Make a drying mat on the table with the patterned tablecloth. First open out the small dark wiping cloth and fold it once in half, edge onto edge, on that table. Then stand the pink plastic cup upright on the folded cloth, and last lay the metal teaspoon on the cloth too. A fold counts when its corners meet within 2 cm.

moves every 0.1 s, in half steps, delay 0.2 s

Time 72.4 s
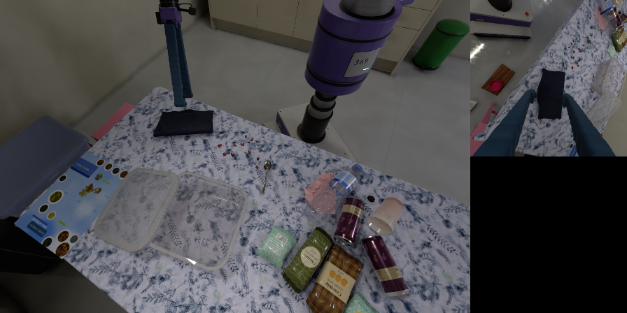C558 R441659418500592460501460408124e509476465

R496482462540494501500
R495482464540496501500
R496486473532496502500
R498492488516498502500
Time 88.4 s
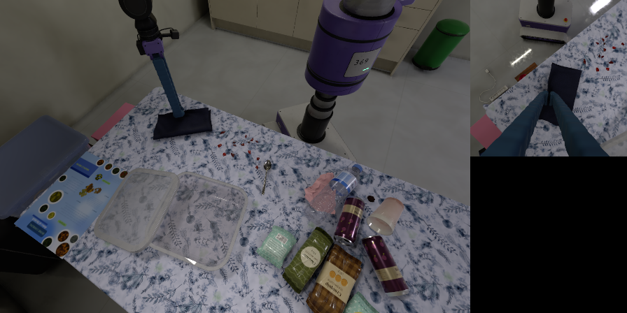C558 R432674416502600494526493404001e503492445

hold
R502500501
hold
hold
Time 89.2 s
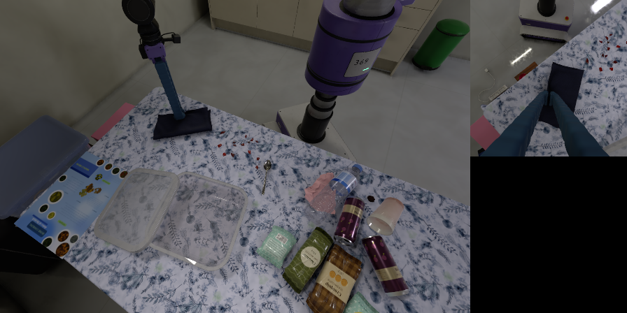C558 R432676417502600494526493404010e502493446

R496490516
R498478510500500500534
R500454500
R503432488500500500540
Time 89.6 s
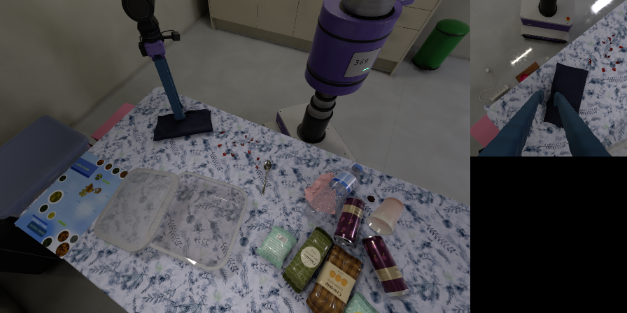C558 R431675421502600493526493404043e503491448

R509434467504502500539
R515448446508504501540
R518458432510504502539
R520458435508504501500
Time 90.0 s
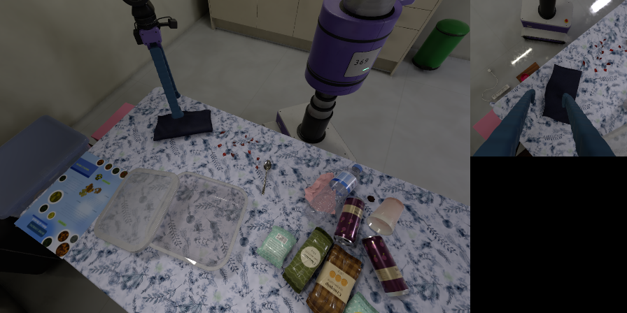C558 R433663416501600495525495403117e509483444

R512474459504502500500
hold
R500498500
hold
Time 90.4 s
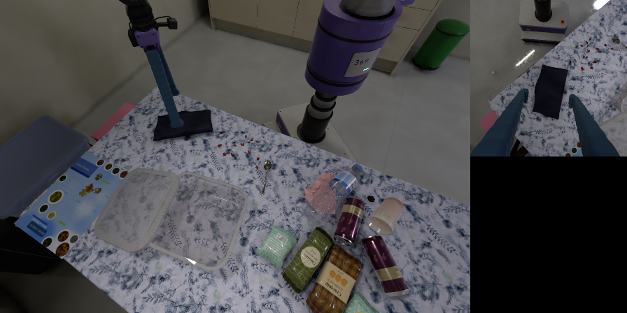C558 R436657405500600501523501403150e513481436

hold
hold
R511462478499498502492
R525428452497496501484
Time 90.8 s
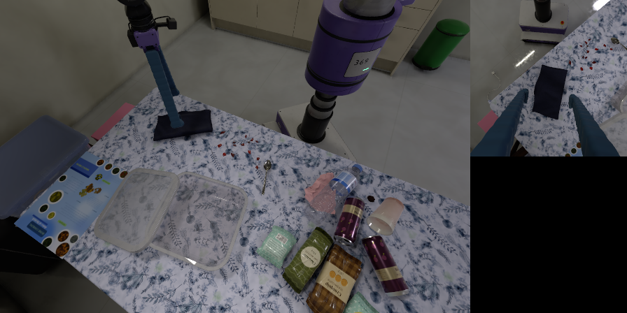C558 R436657405500600500523500403150e513481436

R543424429497496501500
R551450419499494497492
R557470411498494493500
R562478408499494491492
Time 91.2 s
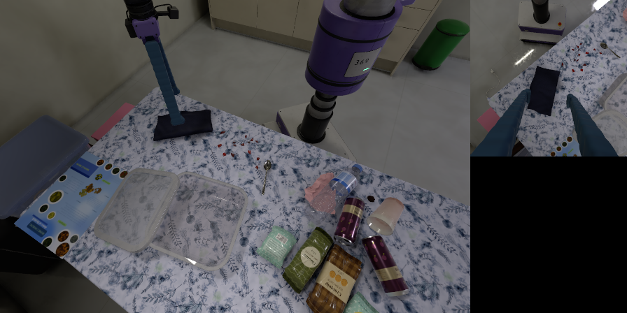C558 R442644393499600498526499403128e522472431

R563488411499492491500
R567496413499492491492
R571498414497494490500
R574498417497494490500
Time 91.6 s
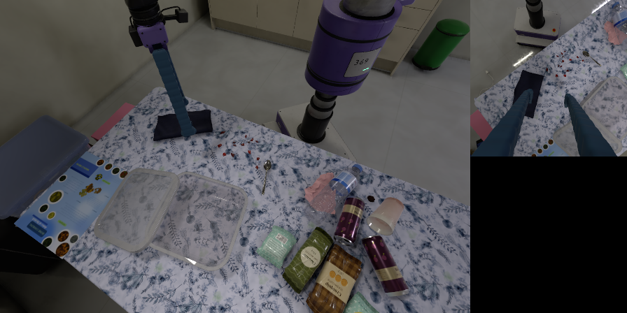C558 R456641374504600500531498405112e528473420

R577498421500492489500
R579498421500492489500
R580498422500492489500
R584496428500492489500
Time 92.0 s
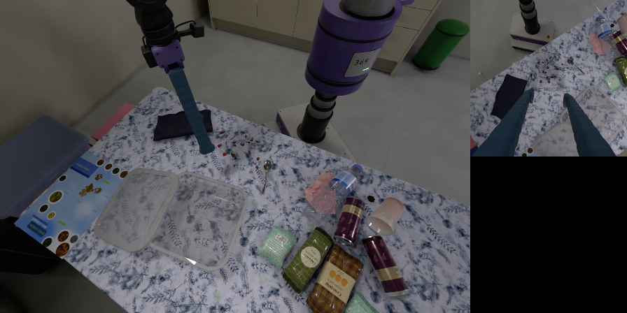C558 R472641356510600501536497407110e534476409

R584496428499492491500
R587498431499494491500
R590498435500494489500
R591498439502492490500
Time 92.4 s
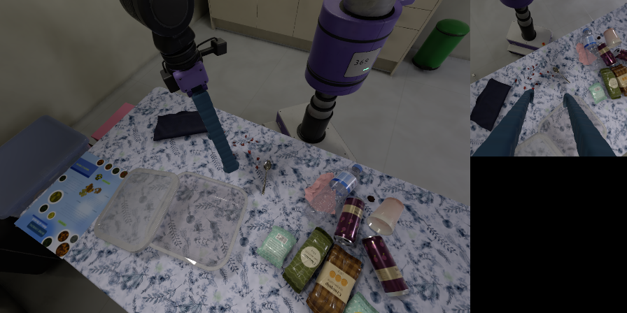C558 R490641339515599503541497409110e541478399

R592498442502492490500
R596496443502492490500
R597496446502492490500
R598498448502492490500
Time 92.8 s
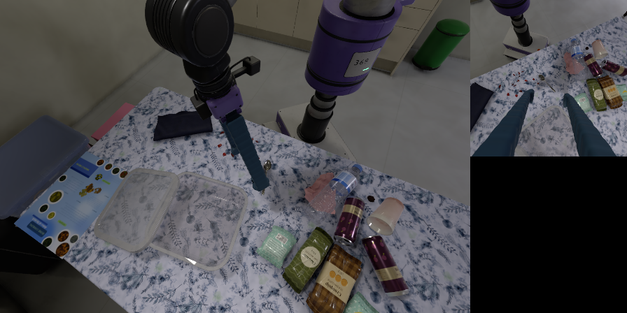C558 R511641326521598507546497411110e549481389

R601498452503492488500
R601496456504492489500
R602498459504492491500
R605496462504492491500
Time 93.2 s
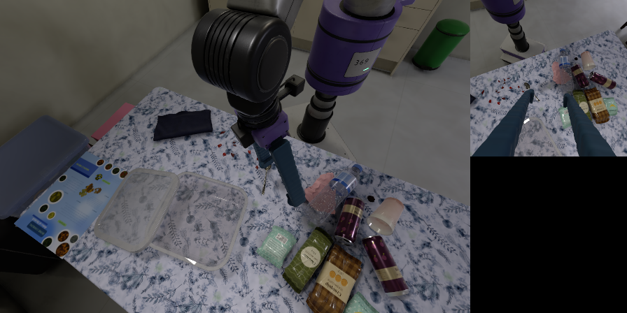C558 R532640315526596512552496414110e558484380

R604496466504492491500
R605498469504492489500
R609496470504492489500
R607496476506492491500
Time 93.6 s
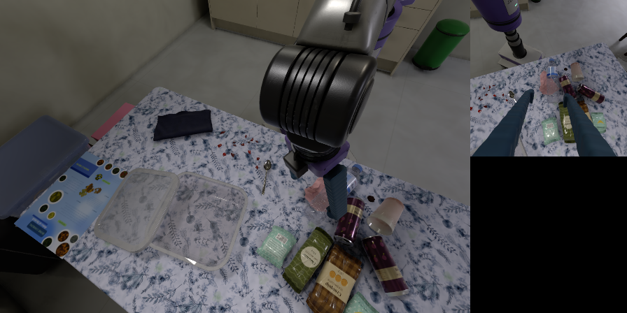C558 R555640306530594517557497418110e568488371

R609498481506490491500
R611502481506490491500
R611506486506492490500
R608512489508492490500
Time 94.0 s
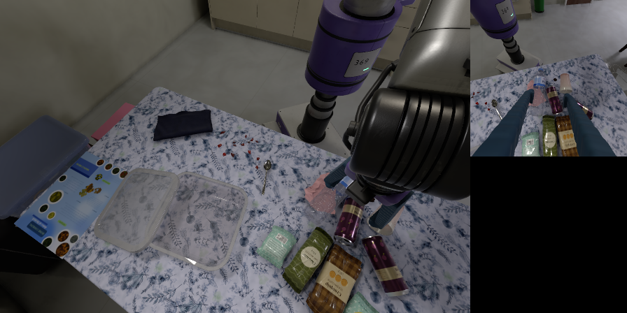C558 R579640301533591524563498422110e580492363

R601526495508492490500
R589536497507492492500
R554526500505496493500
R517506500501500496500
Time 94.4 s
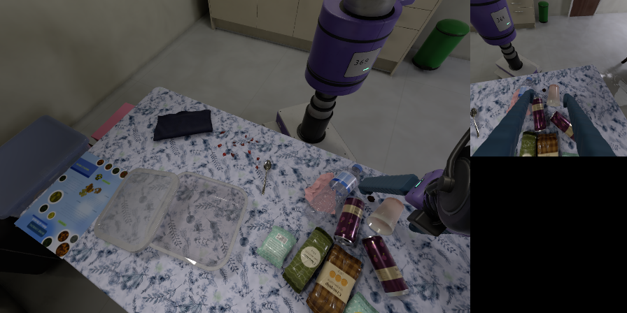C558 R602645298535588533568500427110e590501355

hold
hold
R499498502
hold
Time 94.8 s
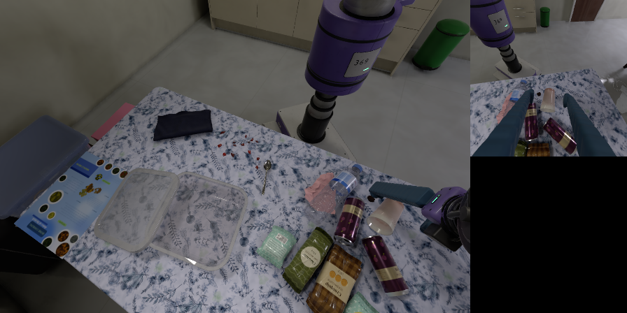C558 R606647298536587535569500427110e591503354

hold
R499496504
hold
hold
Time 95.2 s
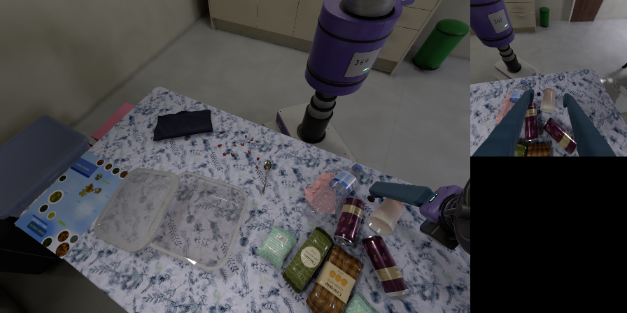C558 R606648298536587534569500427110e591503354

hold
R505536504500500500476
R510574506500500500466
R512582507
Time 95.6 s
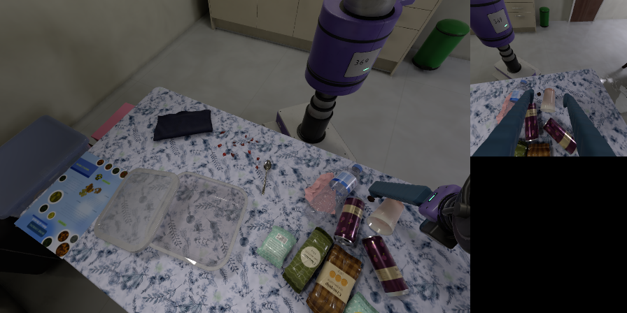C558 R606650299536587534569500427110e591504354

R513566510
R514550514
R513542516
R514538514
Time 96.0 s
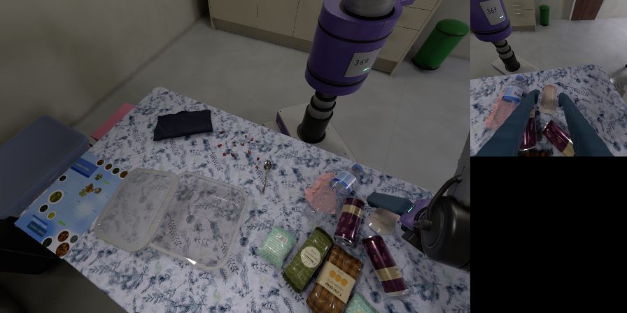C558 R609667301537586535569500427076e591512350

R512536513
R507522509
hold
hold
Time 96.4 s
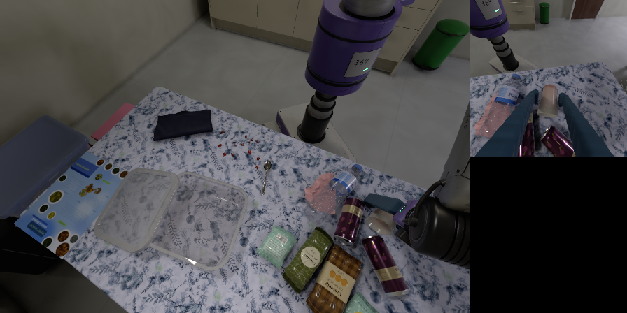C558 R612674303537586535569500427076e592515349

R499496502500500500490
hold
hold
hold
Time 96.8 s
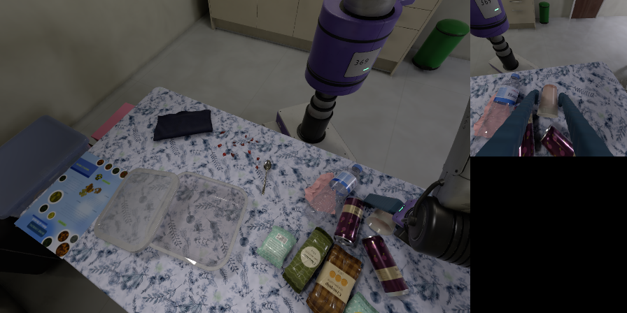C558 R612674303537586535569500427066e592515349

R499496502500500500492
hold
hold
hold
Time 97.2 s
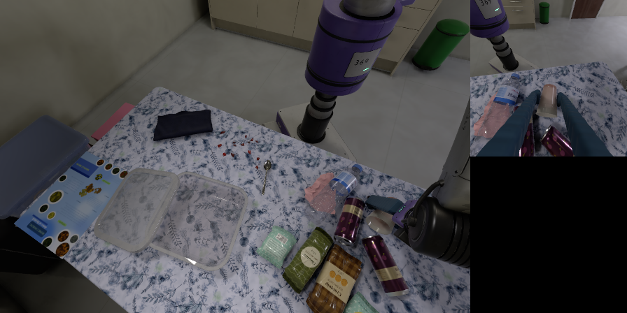C558 R612674303536586535569500427060e592515349

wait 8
R501448503
R499402502497500501500
R488384497492502503500
R476392495488504504500
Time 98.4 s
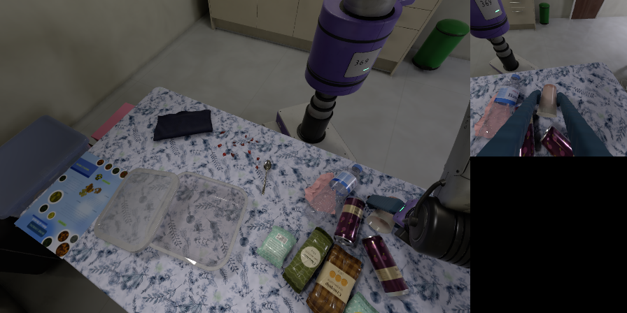C558 R612668303537586535569500427059e593507352

R456402487483506504500
R439412485480508507500
R420428484477510510500
R406448482476512512500
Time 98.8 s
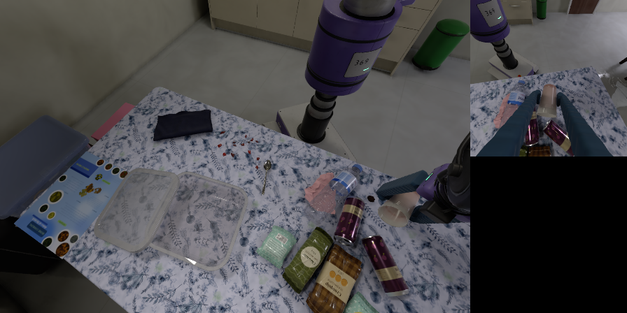C558 R605646301534591523566494425059e591484365

R399468484478514513500
R394484486479514515500
R392492491478514517500
R391494498480514518500
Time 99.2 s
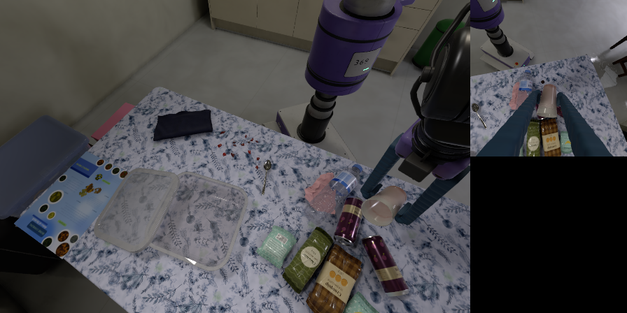C558 R584637297528596503559485421059e584470378

R389494503483514517500
R391496504483512517500
R390498510484512519500
R390496517486514520500
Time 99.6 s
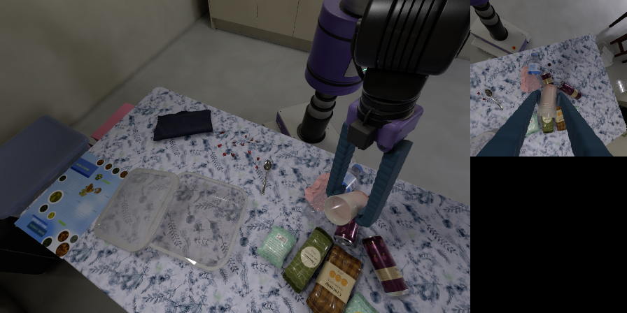C558 R561636296517597486552479417059e577463388

R393496520486514520500
R393498524487512521500
R394496529489512522500
R395496531490512520500
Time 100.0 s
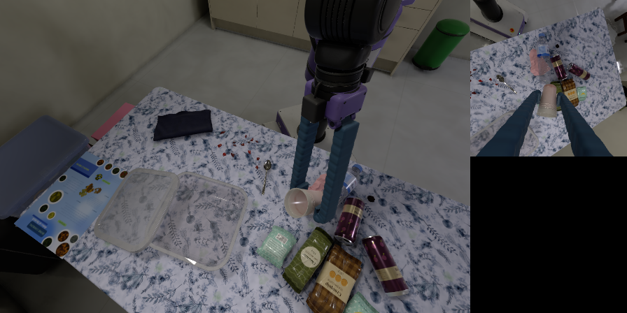C558 R537636300503596473547475415059e572458396

R397498537490512520500
R398498541492512520500
R401496544492512520500
R402498547494514521500
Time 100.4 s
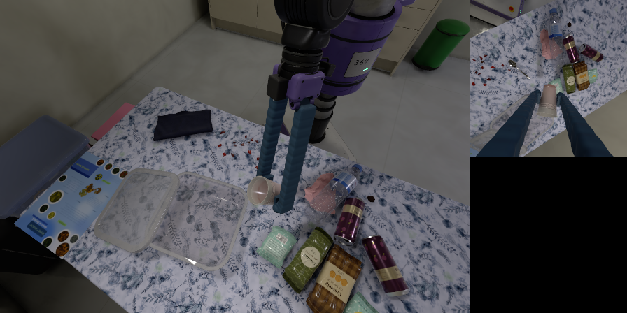C558 R514636307489593466543474414059e567456403

R401500555494514519500
R406500557494512519500
R403502565496512520500
R407502571496510520500
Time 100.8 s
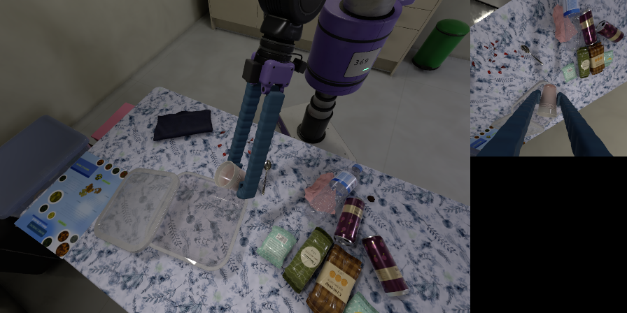C558 R493635316473589463539474411059e562455408

R407504577496510520500
R411504579498512521500
R416502576498512521500
R420500578500512522500
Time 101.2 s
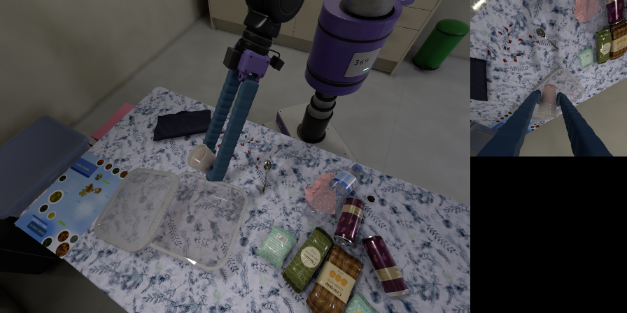C558 R473636330459583462536476410059e555456412

R421498580501514520500
R424498582503514520500
R427498585503512520500
R432500589503512520500
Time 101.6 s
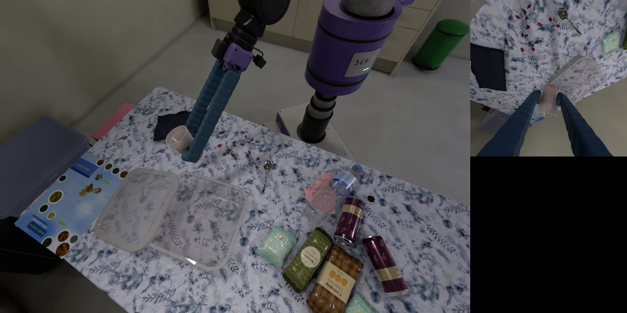C558 R455635347445576465531480407059e548458416

R436498591503512519500
R439498590505512519500
R443500594507512520500
R447502595507514520500
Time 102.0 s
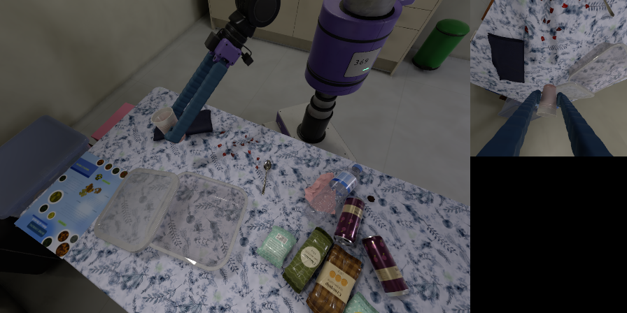C558 R440635366433568470527485405059e540462421

R451510597506514517500
R455522596509512516500
R462540590509510514500
R471558583508510512500
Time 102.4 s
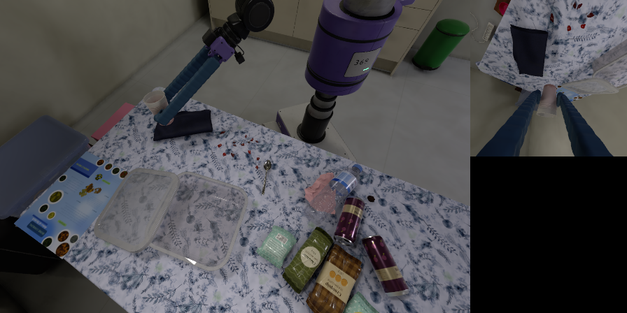C558 R429637387423560478521491403059e530469424

R479578563510508508500
R486588542509506504500
R494572519
R500548506
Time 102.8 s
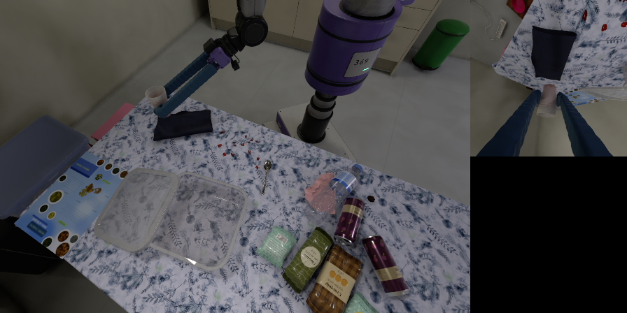C558 R423652403419556486516499401059e516486422

R502536501
R500532500
R500520500
hold
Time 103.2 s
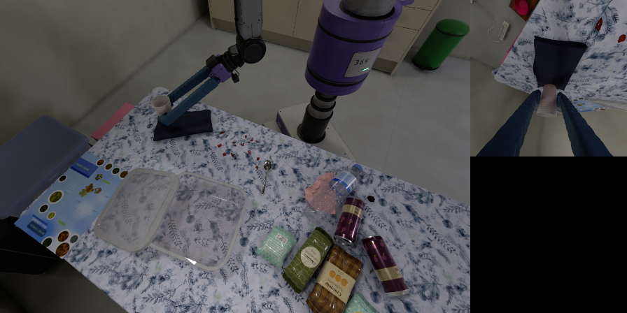C558 R423663404418556487515500401059e512496419

R502498501
R500500500501500498500
hold
hold
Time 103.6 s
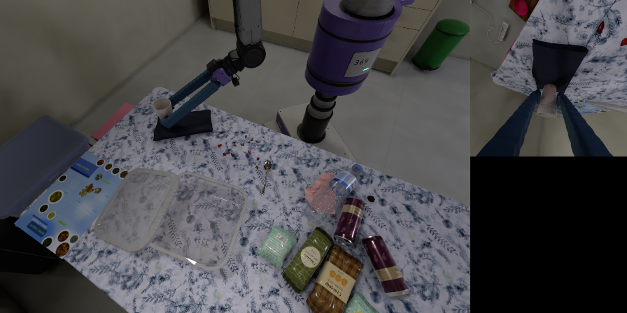C558 R423665404418556488515500401059e511497419

hold
hold
R501500503
R499504502
R500508500
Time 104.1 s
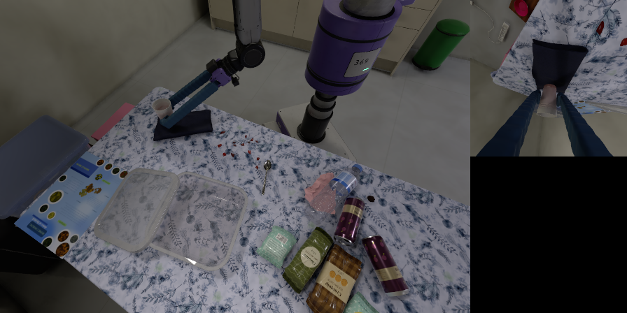C558 R423665404419557488515500401059e511496419

R500508500
R500508500
R500508500
R500508500
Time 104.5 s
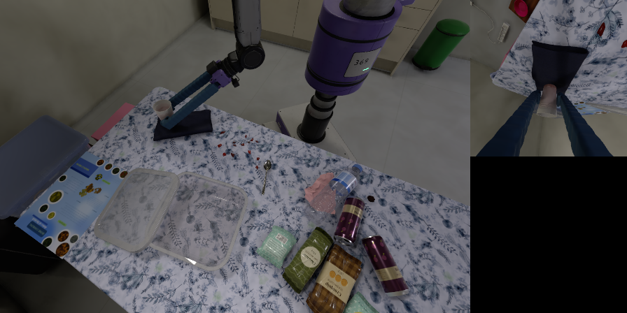C558 R423667404419557488515500401059e511498418

R500508500
R500508500
R500498500
hold
